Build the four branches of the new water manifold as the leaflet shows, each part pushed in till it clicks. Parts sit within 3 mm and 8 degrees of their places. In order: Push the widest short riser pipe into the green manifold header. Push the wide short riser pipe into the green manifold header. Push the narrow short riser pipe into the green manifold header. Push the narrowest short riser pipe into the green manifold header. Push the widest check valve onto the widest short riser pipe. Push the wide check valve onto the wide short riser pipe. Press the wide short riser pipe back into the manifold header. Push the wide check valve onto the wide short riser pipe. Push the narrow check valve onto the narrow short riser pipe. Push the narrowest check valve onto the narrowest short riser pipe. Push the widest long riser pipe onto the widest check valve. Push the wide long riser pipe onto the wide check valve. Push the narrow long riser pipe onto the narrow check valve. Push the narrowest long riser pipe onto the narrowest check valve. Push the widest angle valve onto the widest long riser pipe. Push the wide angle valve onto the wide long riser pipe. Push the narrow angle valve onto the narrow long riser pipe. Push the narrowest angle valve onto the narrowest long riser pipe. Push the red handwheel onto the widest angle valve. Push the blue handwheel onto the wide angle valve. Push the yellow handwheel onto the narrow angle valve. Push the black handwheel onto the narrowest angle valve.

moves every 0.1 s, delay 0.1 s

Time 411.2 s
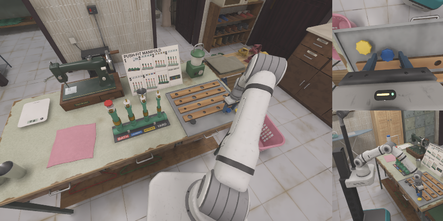C552 R609697407500600500406500465061e579572348

R500500500
R500500499500500500465
hold
hold
hold
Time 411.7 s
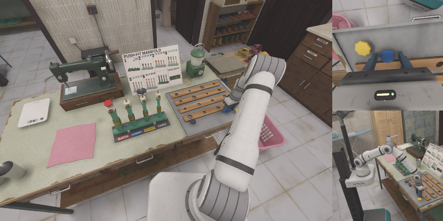C552 R609698407500600500406500465059e579572348

hold
hold
hold
hold
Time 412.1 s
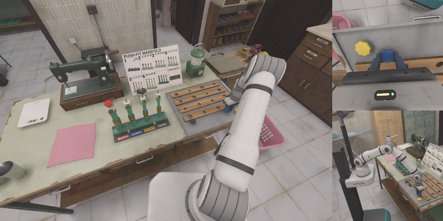C552 R609698407500600500406500465037e579572348

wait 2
R498488500
R495475499501500499500
R483465496
R471462493
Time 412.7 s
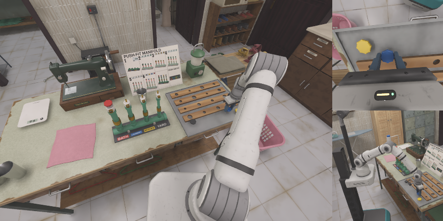C552 R608693406500600500406500466037e577568347

R462462492
R459465491
R457467490
R456468490
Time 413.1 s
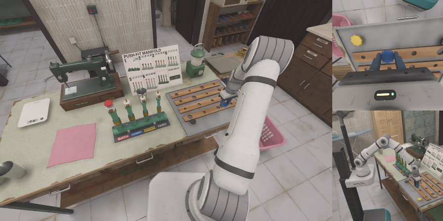C552 R594678404501600501406501465037e568553341

R455468490
R455469490
R455469490
R455470491
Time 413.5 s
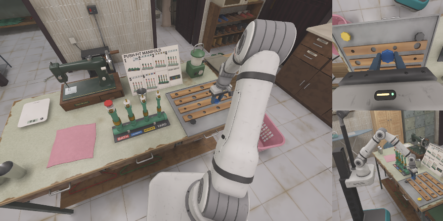C552 R575665400501600501406501466037e556541334

R454470491
R454471490
R454471490
R453472490
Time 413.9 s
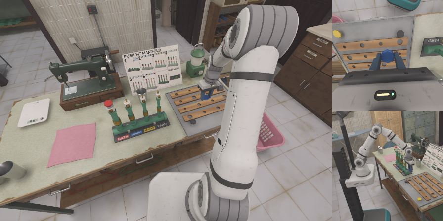C552 R556652396501600501406501465037e546532325

R452474490
R452475489
R452475489
R452476489
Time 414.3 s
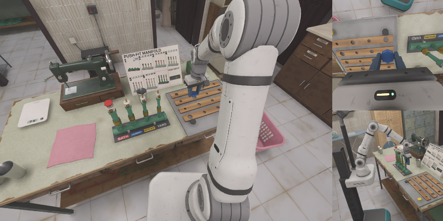C552 R536641392501600501406501466037e537526316

R451478490
R450480490
R449480490
R449481489
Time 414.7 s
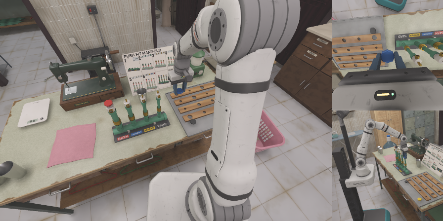C552 R516632388501600501406501466037e530523309

R449483489
R449485489
R448486490
R447487489
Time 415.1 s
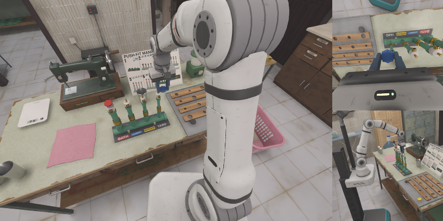C552 R494625384501600501406501466037e523522306

R447489489
R447491489
R447496489
R448501489
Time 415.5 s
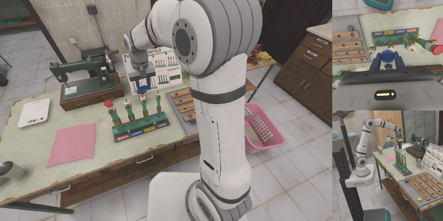C552 R472620379501600501406501466037e515524305

R454508491
R463516493
R478521496
R490521498
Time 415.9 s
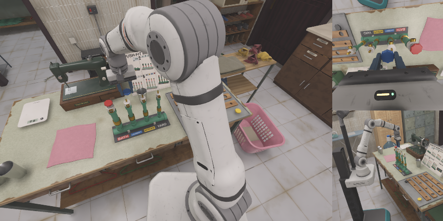C552 R453623376501600501406501466037e506528307

R498513499
hold
hold
hold
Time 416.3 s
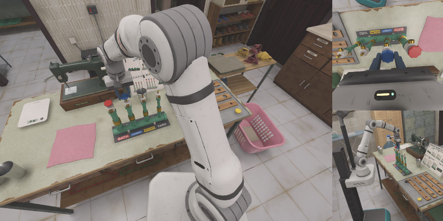C552 R450629375500600501406500465037e503529309

hold
R501502501
R501504502
R501505502
R500505501
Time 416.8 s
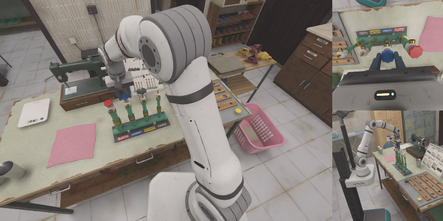C552 R450630376500600501406500466037e503530309

R500505500
R500505500
R501505500
R501505500
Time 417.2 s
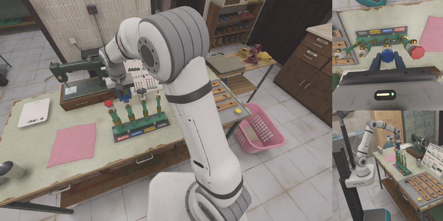C552 R450632376500600501406500466037e503530310

R500504500
R500504500
R500506500
R500507500
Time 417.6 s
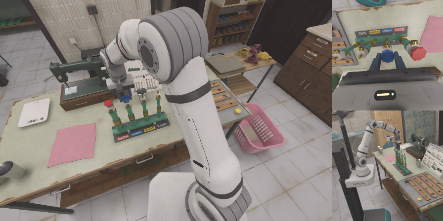C552 R450633376500600501406500466037e502531311

R500508501
hold
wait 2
R500504500
R500500500
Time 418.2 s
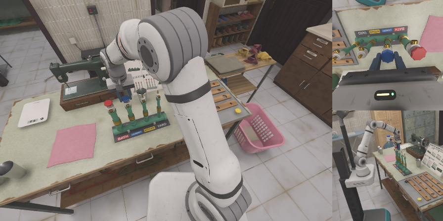C552 R450633376500600501406500466037e502531311

hold
hold
R501499500500500499514
R501499500500500499510
hold
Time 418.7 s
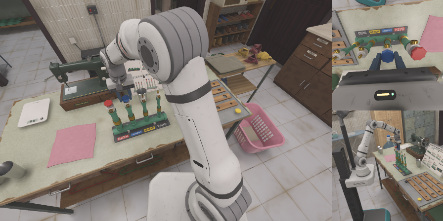C552 R450633376500600501406500466037e502531311

R500500500
R499498500500500500515
R499487500
R501475500
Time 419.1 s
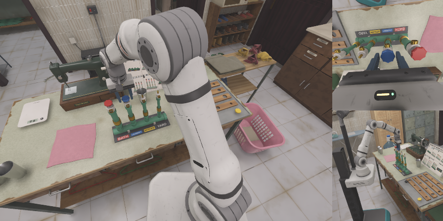C552 R450633376500600501406501466048e502531311

R508470501
R517473502
R531482506
R543492507
